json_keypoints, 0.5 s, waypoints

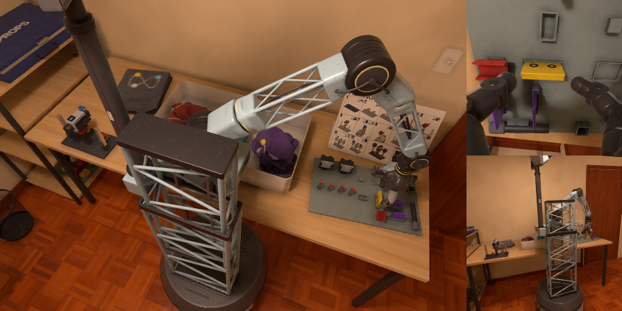R 323 -666 80, 2 1 -100, 99 13 2, 67, tips 0 -46 176, 30 123 159, 0 44 178, -30 125 157. Base. Camera -507 -310 1181, 57 22 -79, 36 -93 0
{"arm": {"points": [320.8, -667.1, 200.1, 279.9, -672.2, 79.3, 366.5, -660.5, 81.1], "thumb": [0.0, -46.3, 175.5], "index": [30.3, 122.7, 158.8], "middle": [0.0, 44.5, 178.2], "ring": [-30.3, 124.6, 156.8]}, "base": [0.0, 0.0, 0.000]}

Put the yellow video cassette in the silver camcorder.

{"arm": {"points": [319.6, -667.0, 178.0, 278.5, -672.2, 57.2, 365.5, -660.7, 59.0], "thumb": [0.0, -46.7, 175.5], "index": [30.3, 126.0, 156.3], "middle": [0.0, 44.8, 178.2]}, "base": [0.0, 0.1, 0.000]}
